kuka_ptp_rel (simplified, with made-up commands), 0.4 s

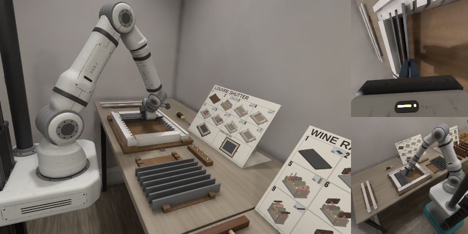R joints -24 26 124 76 44 -44, 434 332 62, -8 71 -70, 3 -70 -71, 5. Torso joints 429. Base. Camera 126 -706 445, 41 85 -32, 91 -41 9

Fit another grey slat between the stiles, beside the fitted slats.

PTP_REL {A1 -0.85, A2 0.71, A3 -0.17, A4 1.48, A5 -0.93, A6 -1.15}
GRIP(0.0)
